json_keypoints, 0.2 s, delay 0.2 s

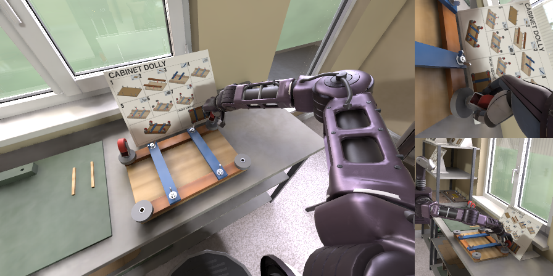R 633 -185 87, 29 -30 -91, 72 69 0, 23, tips 13 22 104, 18 56 105, 4 57 105, -11 53 103, -23 53 92. Base. Head -15 49. Camera 127 -22 556, 63 -17 -75, -26 -97 0
{"arm": {"points": [598.2, -148.7, 196.0, 617.6, -199.8, 87.0, 648.4, -170.5, 87.1], "thumb": [12.8, 21.6, 104.0], "index": [18.0, 56.3, 105.4], "middle": [3.6, 57.1, 104.6], "ring": [-11.0, 52.8, 102.8], "little": [-23.5, 52.8, 91.6]}, "base": [0.0, 0.0, 0.000], "head": [-0.261, 0.854]}

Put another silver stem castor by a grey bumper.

{"arm": {"points": [598.4, -148.9, 187.9, 623.1, -195.0, 79.0, 643.4, -175.8, 79.0], "thumb": [13.6, 46.0, 95.0], "index": [17.0, 37.7, 98.6], "middle": [3.7, 52.3, 102.7], "ring": [-10.6, 49.2, 101.8], "little": [-23.3, 52.2, 91.5]}, "base": [-0.1, 0.1, 0.000], "head": [-0.259, 0.854]}
